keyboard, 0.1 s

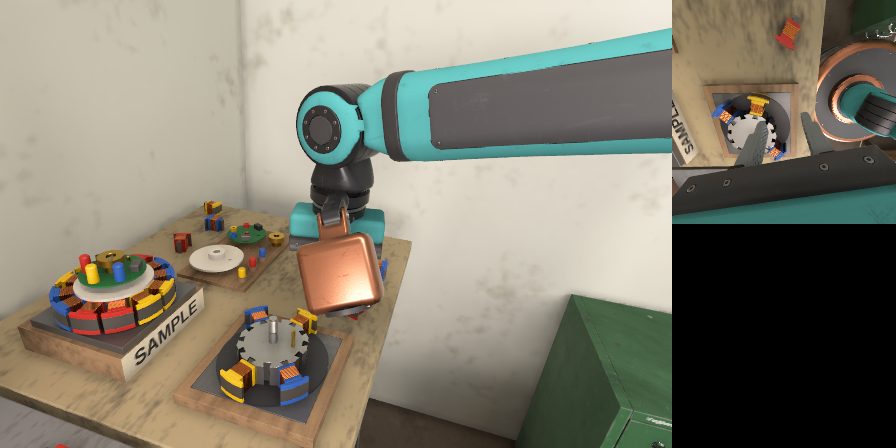R 14 302 431, 0 100 -1, 100 0 -9, 46. Base. Camera 408, 3 42 91, 100 -6 0

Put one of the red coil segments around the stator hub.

> d4 w9 e4
